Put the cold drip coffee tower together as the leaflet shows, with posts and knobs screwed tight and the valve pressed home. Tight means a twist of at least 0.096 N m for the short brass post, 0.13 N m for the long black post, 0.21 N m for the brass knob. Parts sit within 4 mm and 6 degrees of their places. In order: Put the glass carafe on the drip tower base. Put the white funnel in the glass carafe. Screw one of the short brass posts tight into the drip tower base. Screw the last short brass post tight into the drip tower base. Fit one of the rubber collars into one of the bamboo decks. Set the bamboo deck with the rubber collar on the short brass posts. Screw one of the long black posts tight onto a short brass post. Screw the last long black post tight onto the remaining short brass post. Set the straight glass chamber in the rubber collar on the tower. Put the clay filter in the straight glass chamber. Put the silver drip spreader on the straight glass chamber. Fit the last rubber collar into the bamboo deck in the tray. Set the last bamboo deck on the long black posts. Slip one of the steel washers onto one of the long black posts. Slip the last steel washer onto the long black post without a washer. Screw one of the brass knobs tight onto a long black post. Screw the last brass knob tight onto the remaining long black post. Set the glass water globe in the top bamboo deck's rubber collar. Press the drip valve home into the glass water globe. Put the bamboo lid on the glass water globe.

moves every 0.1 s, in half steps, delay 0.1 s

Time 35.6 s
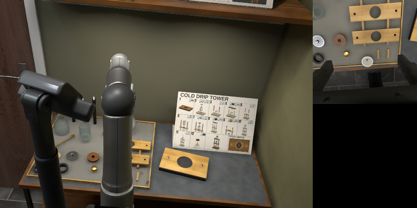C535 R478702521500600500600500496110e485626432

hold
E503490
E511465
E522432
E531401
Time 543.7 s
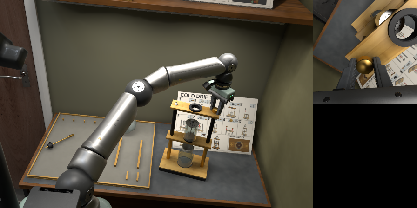C535 R581687510500600500437500578028e499648478

R500500500500502500510
R500500500500498500500
R500500500500482500500e499504502
R500500500500460500500
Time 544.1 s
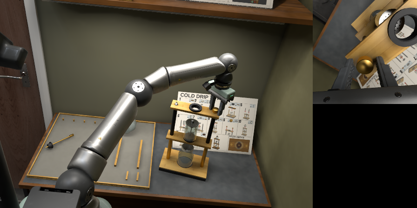C535 R581688510500600500437500578038e499648478

R498502501500432500500
R500500500500408500500
R500500500500398500500e501494496
R500500500500398500500
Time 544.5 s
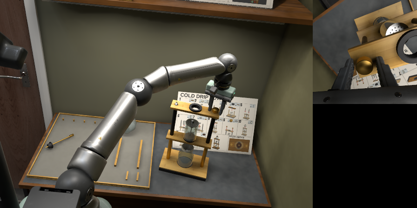C535 R581688510500600500408500539038e498647478

R500500500500414500500
R500498500500436500500
R500500500500462500500
hold
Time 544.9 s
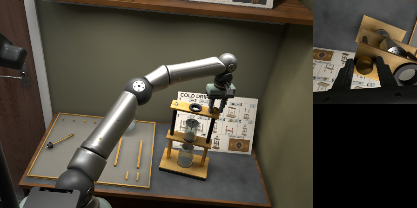C535 R581688510500600500403500476038e498646477

hold
hold
R500500500500500500462
hold
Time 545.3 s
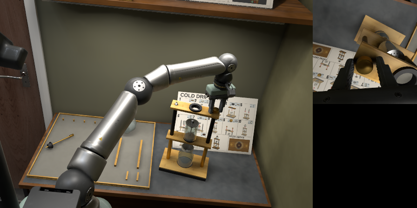C535 R581688510500600500405500470038e498645477

hold
hold
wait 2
R500500500500536500500
R500500500500570500500e502512506
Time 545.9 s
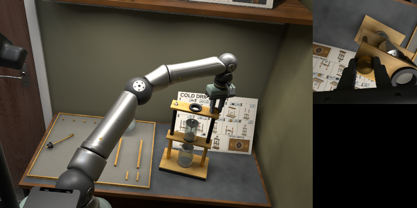C535 R581688510500600500404500473027e498645477

R500500500500582500500
R500500500500584500500
R500500500500584500500
R500500500500584500500e498510509
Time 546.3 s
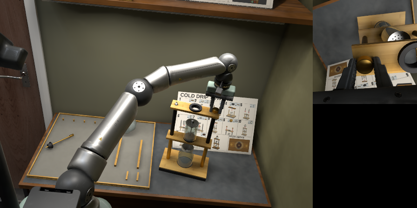C535 R581688510500600500406500533027e499647477

R500500500500584500500
R500500500500578500500
R498500499500548500500
R498500501500518500500
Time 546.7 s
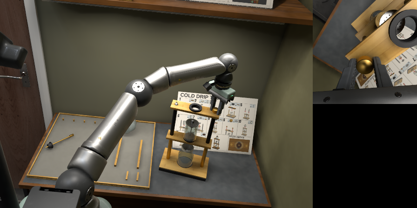C535 R581687510500600500439500579028e499649479

hold
hold
R500500500500502500517
hold
R500500500500500500500
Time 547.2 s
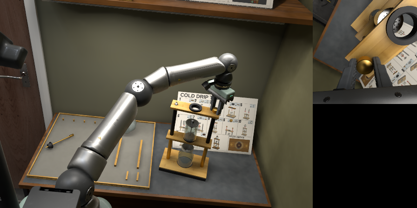C535 R581687510500600500442500581031e498649479

hold
hold
hold
R500492500
R500482500
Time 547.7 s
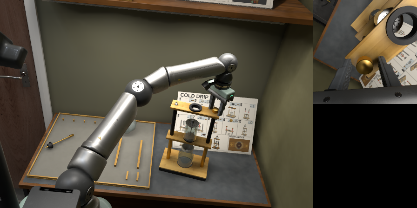C535 R581687510500600500442500581044e498649479

R500472500
R500468500
R500470500
R500478500
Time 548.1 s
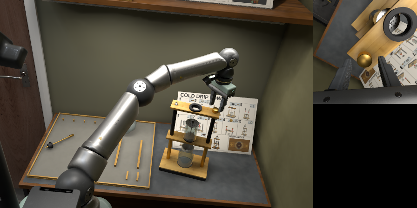C535 R581681510500600500442500581044e500647477

R500490500
R500498500
hold
hold
R482498503500490500500e480500511
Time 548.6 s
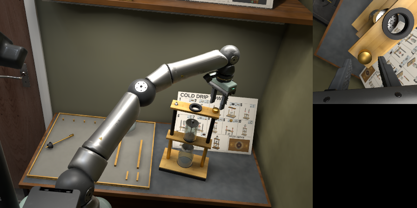C535 R581679510500600500442500581044e501646475

R462496506500476500500
R440494509500462500500
R426492509500454500500
R418492511500450500500
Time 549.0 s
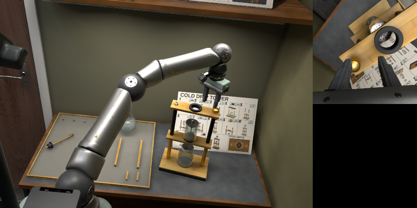C535 R571678511500600501426500567044e492644479

R416492511500448500500e411474515
R418494511500448500500
R416494511498448501500
R417500513498450501500
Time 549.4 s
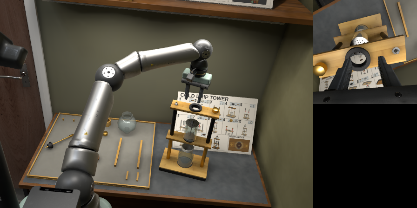C535 R553677514500600501406500533044e472637482

R420508517500452500500e424482493
R418518519500456500500
R419526521500458500504
R419530523498460501500
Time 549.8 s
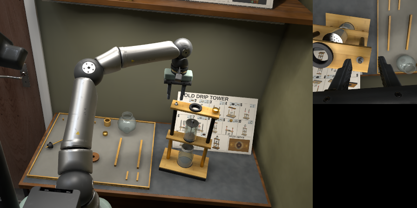C535 R535679517500600501400500497045e455632480

R420530525498460501500e436498492
R420530525500460500500
R420530525500460500500
R419530523500458500500
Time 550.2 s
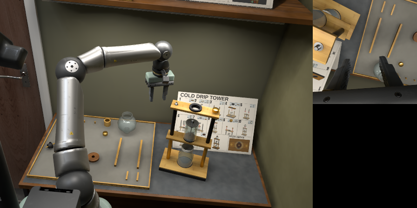C535 R517686523500600501406500467048e440631478

R419530523500458500503e446500483
R417530524500460500500
R419530523500460500500
R419532523500460500496
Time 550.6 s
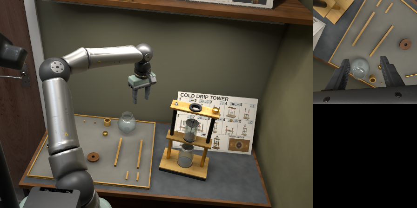C535 R499693528500600501421501439051e428630473

R422534526500460500500
R432542532500460500500e470512497
R443552535501458502500
R450560540501458502500
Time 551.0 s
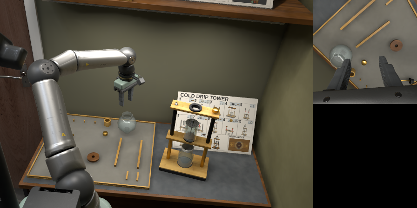C535 R483702534500600501444501417047e420631470

R453564541500458500500
R455566541500460500500
R455566541500460500500e491536521
R455564541500458500500
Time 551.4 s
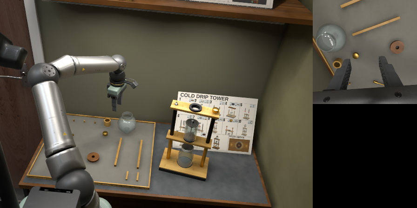C535 R472716543500600500473500404047e418636474

R455566541500458500500
R457566542502460499500
R457566542502460499500
R462564537500462500500e498544523
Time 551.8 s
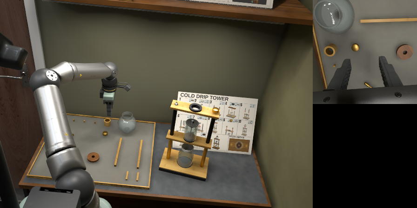C535 R463731553500600500504500400047e417644478

R471562530501468502500
R482558519501480502500
R494554510502488499500
R500554506502492499500
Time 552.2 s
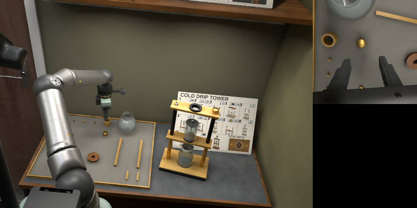C535 R457744558500600500525500403047e417653483

R500552506500492500500
R501552504500492500500e502532514
R499548504500492500500
R501540504500494500500
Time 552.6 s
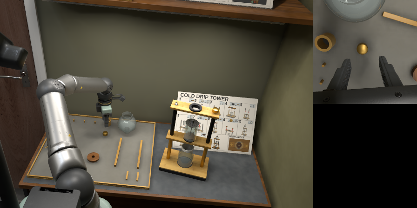C535 R457756559500600500531500405047e418659486

R503530503500496500500
R501516502
hold
hold
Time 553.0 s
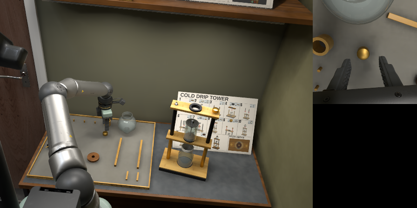C535 R457761560500600500533500406047e419664488

R500508500
R499518502500500500503
R499530502
R499536502500500500494
R497536503
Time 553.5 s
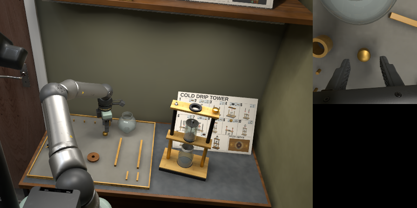C535 R457765560500600500533500406050e419666489

R497532503
R501528502e499522504
R502526499
R500520500
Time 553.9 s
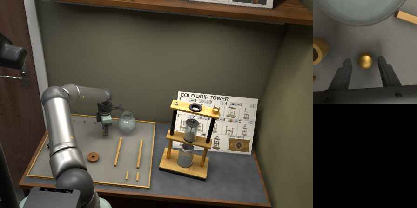C535 R457772561500600500533500406044e420671490

R501514502
hold
hold
hold
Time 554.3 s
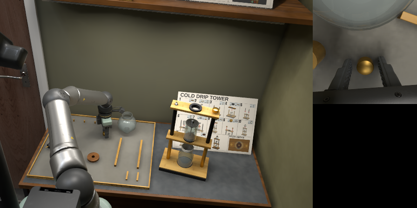C535 R457776561500600500533500406044e420673491

hold
R498500501500500500460
R500500500500500500460
R499500498500500500473
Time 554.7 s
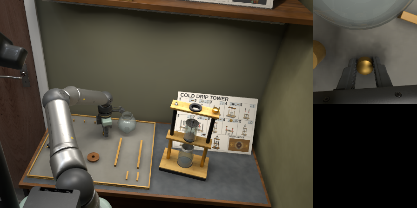C535 R457776561500600500533500406027e420673491

hold
R500500500
hold
hold
R499488498
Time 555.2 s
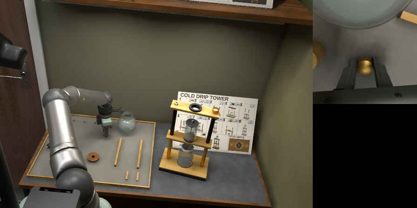C535 R457776561500600500533500406027e420673491

R499474498
R498458499
R497446497500498500500
R500434492500494500500e490458484
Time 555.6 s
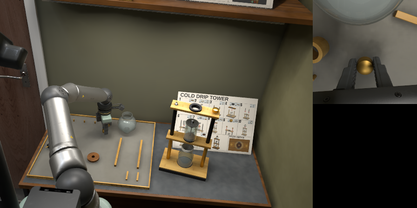C535 R456769561500600500533500406027e419669490

R501426487500490500500
R502418485500484500500
R503410481500480500500
R505408478498478501500e496438470
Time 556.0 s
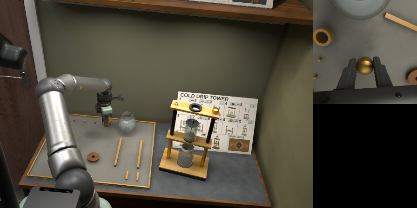C535 R457752558500600501542501409027e417658485

R509412477498476501500
R521420476500466500500
R532424471500456500500
R541428469498450499500e523446476
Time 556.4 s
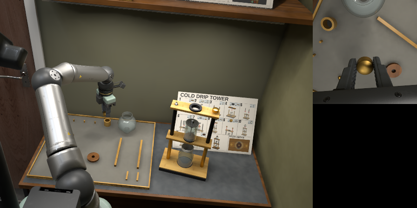C535 R460733552499600501562501422027e418643479

R544432470498446499500
R544434470500446500500
R545434468500446500500
R545434468500446500500
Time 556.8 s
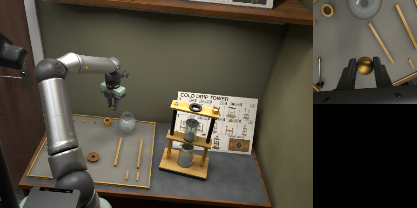C535 R468720546500600500586500449027e425631473

R542434471500446500500e531458469
R544434470498446501500
R544436470498446499500
R548440471500446500500
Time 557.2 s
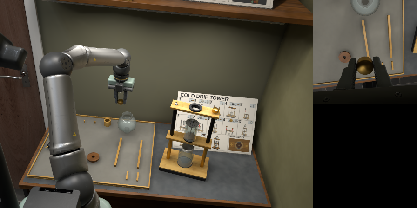C535 R479703539500600500600500493027e432621465

R551448472500446500500
R556456477500446500500
R558462479500446500500
R563464480499448498500e536486489
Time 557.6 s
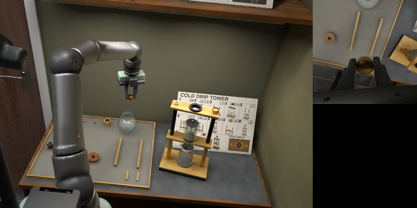C535 R491692533500600500594500534027e442613459

R562466478499448498500
R561466480500446500500
R561466480500446500500
R561466480500446500500
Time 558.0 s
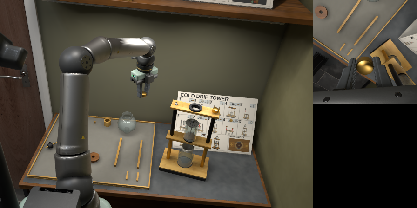C535 R505685528500600500573500569027e451610457

R563466480500446500500e534496495
R563472480500446500500
R562478484500448500500
R565484487500450500500
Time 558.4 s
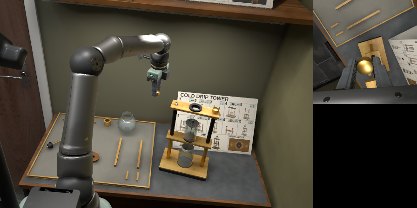C535 R516679524500600500543500590027e459609455

R568490491500450500500
R568494491500450500500
R564494492502452499500
R552494493502460499500
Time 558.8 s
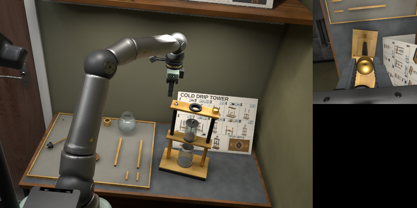C535 R533676521500600500501500600027e469611457

R537496492499472498500
R518500497499486498500
R504500499500496500500
R500498500
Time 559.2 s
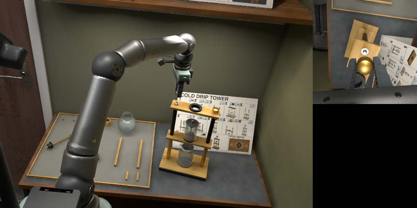C535 R540675520501600500484500599027e474613458

hold
R500500500500498500500
R498506501500494500500
R498512501500490500500
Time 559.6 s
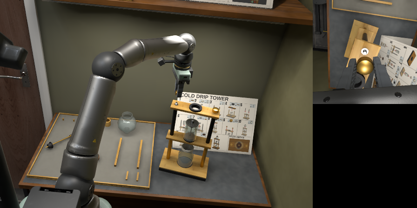C535 R540675520501600500482500598027e475613458

R500518500500482500500e497502505
R500522500500476500500
R500524500500474500500
R500524500500476500500
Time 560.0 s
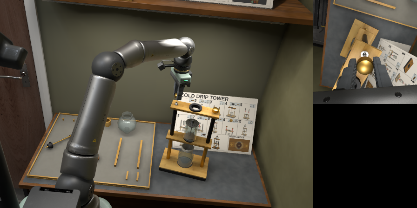C535 R540680520500600500468500595027e474613458

R500520500500480500500
R500514500500486500500
hold
R499500498500498500500
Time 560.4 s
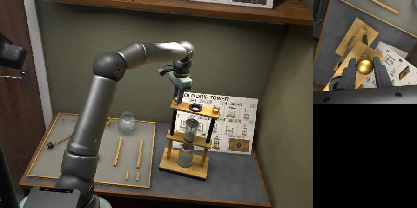C535 R540684520500600500456500590027e475613458

hold
R500500500
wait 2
R500502500
R500504500
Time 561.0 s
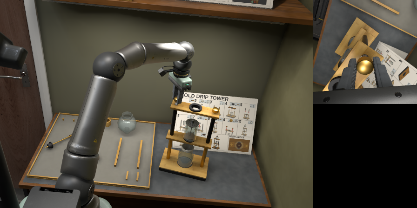C535 R540684520500600500455500589027e475613458

R500506500
R500504500
R500504500
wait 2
R500504500500520500500
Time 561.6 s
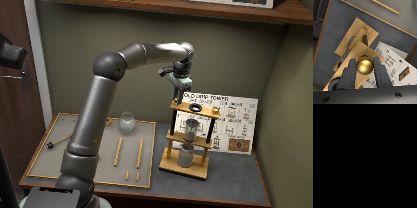C535 R540684520500600500455500589027e475613458

R500504500500542500500
R500504500500564500500
R500504500500582500500e484508517
R500504500500590500500
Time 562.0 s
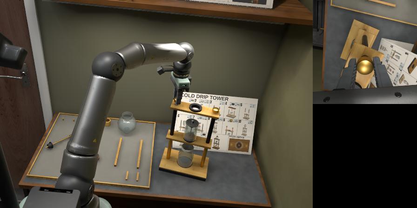C535 R540684520500600500483500599027e474614459

R500504500500592500500
R500504500500592500500
R501504502498592501500e485514521
R501504502498592501500
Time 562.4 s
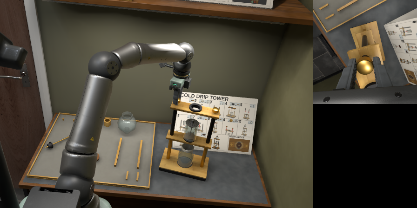C535 R539684520500600500550499587027e471615462

R501504502500592500500
R502504499500592500500e483516521
R502504499500588500500
R502502499500572500500
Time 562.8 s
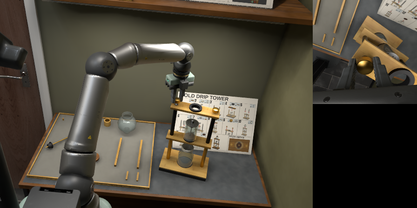C535 R540685521500600500594500534027e467618466

R501500498500552500500
R499500498500528500500
hold
hold
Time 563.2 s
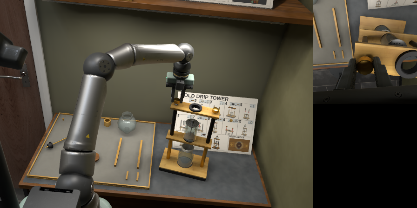C535 R540685521500600500600500494027e466620468

hold
R502500499
R502502499
R500504500
hold
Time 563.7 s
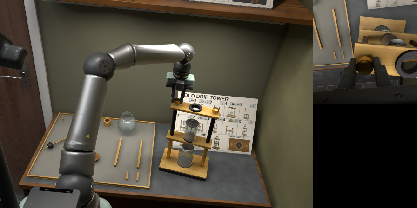C535 R540685521500600500600500494027e466620469

R500502500
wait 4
R500502500
hold
hold
R502502499498518501500
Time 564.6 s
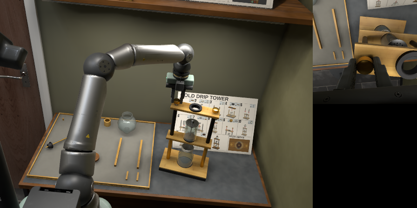C535 R540686521500600500600500494027e466620469

R502502499500542500500e493512512
R500500500500564500500
R500500500500582500500
R500500500500590500500e487520520
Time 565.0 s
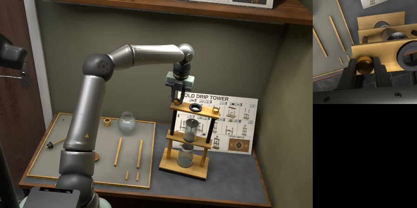C535 R540686521500600500594500466027e464622471

R500500500500590500500
R498500501500590500500
R498502501500590500500e489520521
R498502501500590500500
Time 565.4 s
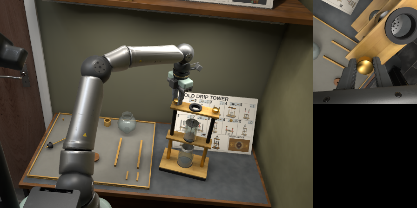C535 R540686521500600500551500414027e462626475

R498500501500590500500
R498500501501590502500e490524519
R499500502501590502500
R499500502500590500500
